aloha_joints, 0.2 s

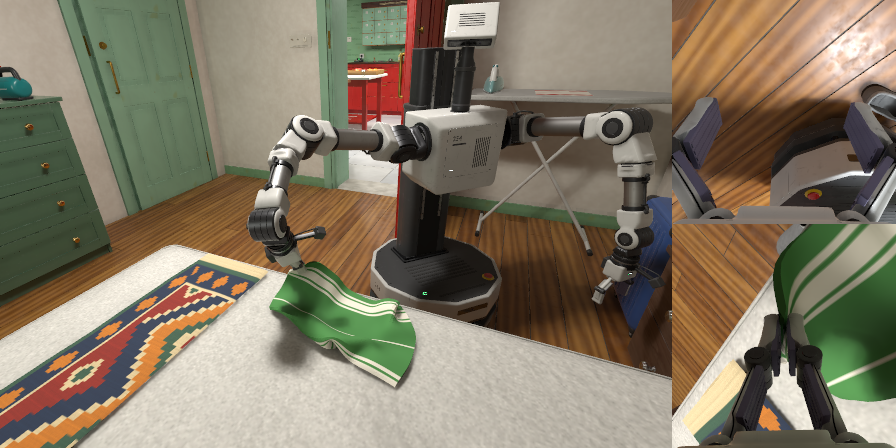R joints 143 71 65 -48 -96 -112, 332 -673 609, -40 37 -84, 90 -1 -44, 4. L joints 107 0 89 0 -17 0, 563 248 407, 0 0 -100, 0 -100 0, 96. Torso joints 325. Camera 1101 -828 1122, -85 29 -45, 33 94 -3
[1.863, 0.002, 1.560, -0.004, -0.300, 0.003, 1.00, 2.493, 1.235, 1.138, -0.832, -1.669, -1.955, 0.04, 0.325]

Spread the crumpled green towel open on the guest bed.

[1.864, 0.001, 1.561, -0.004, -0.299, 0.002, 1.00, 2.536, 1.150, 1.106, -0.835, -1.710, -1.862, 0.00, 0.325]
